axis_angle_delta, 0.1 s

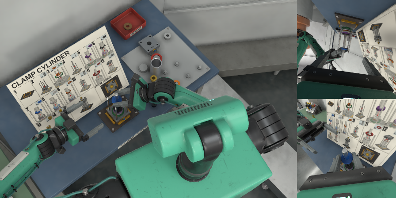R 480 13 136, 45 68 -58, 84 -55 0, 38. L 464 134 138, 26 -94 -21, 96 26 0, 110. Base. Camera -90 230 1436, 36 -22 -91, -46 -89 4

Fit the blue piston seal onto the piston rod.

right position: 0.0 -0.1 -0.6; gripper: 3.3
left position: 0.0 0.0 0.0
base: 0.0 0.0 0.0
